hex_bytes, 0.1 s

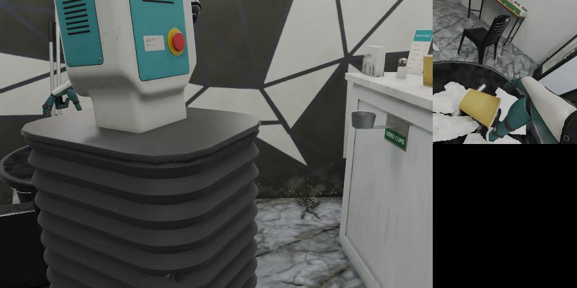R -531 291 1315, 3 99 -13, -98 0 -21, 96, tips 15 -12 123, 23 106 124, 6 106 125, -10 40 66, -21 39 60. Base. Camera 1119, 0 29 96, 100 1 0

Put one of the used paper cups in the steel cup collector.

7F27FF849800800800000800800800800800800800800800800800800800800800800800800
